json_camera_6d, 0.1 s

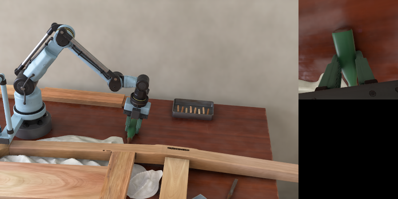R -66 113 1955, -20 82 54, 97 23 1, 30. Camera 1947, 2 -85 -53
{"arm": {"position": [-0.066, 0.113, 1.955], "rotation": [0.116, -0.523, 0.845, 0.973, 0.229, 0.008], "gripper": 0.030}}

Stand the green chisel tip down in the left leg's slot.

{"arm": {"position": [-0.063, 0.103, 1.970], "rotation": [0.115, -0.523, 0.845, 0.973, 0.229, 0.009], "gripper": 0.000}}
